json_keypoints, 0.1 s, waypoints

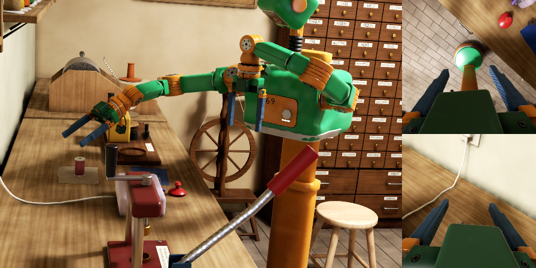R 527 -445 141, 85 -21 -49, -21 -98 5, 80. L 278 -30 226, 0 0 -100, 0 -100 0, 80. Camera 1732 752 607, -82 -52 -25, -55 83 8
{"right": {"points": [425.6, -419.8, 199.9, 537.8, -396.3, 138.6, 516.5, -493.9, 143.9]}, "left": {"points": [278.1, -30.1, 345.6, 278.1, -79.9, 225.5, 277.8, 20.1, 225.7]}}

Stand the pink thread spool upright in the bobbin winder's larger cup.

{"right": {"points": [412.0, -420.7, 193.7, 515.3, -408.6, 115.7, 476.0, -500.5, 113.4]}, "left": {"points": [277.8, -29.7, 345.9, 277.9, -79.7, 225.9, 277.6, 20.3, 225.9]}}
